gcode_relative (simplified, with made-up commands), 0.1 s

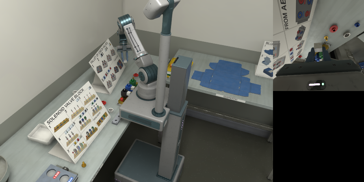R 402 -320 154, -30 39 -87, -79 -62 0, 25. Base. Camera -417 1230 1148, 33 -73 -60, -90 -43 1

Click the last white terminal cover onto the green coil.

G91 G1 X-12.6 Y23.8 Z-1.0 A0.3 B-0.2 C7.2 S13.2
